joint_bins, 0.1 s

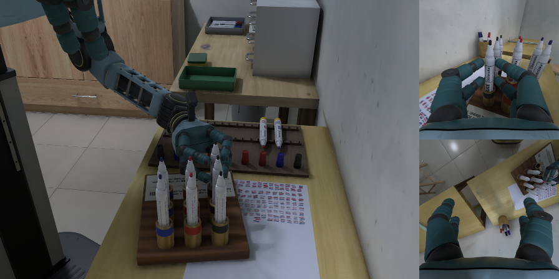R joints 92 36 -66 77 86 -115 -50, 536 -221 1137, 0 0 -100, 0 100 0, 112, tips 19 -66 131, 19 66 131, -19 66 131, -19 -66 131. L joints -10 4 -8 91 110 -27 -19, 527 86 858, 83 -56 -1, -56 -83 1, 17, tips 19 17 131, 19 -16 131, -19 -16 130, -19 17 131. Torso joints 723. Base. Camera 822 -383 1241, -47 72 -51, 84 55 0

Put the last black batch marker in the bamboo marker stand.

128 128 128 128 128 128 128 255 128 128 128 128 128 128 128 128 128 128 128 128 124 152 121 144 115 140 159 47 128 128 128 128 128 128 128 129 128 128 129 128 128 128 128 128
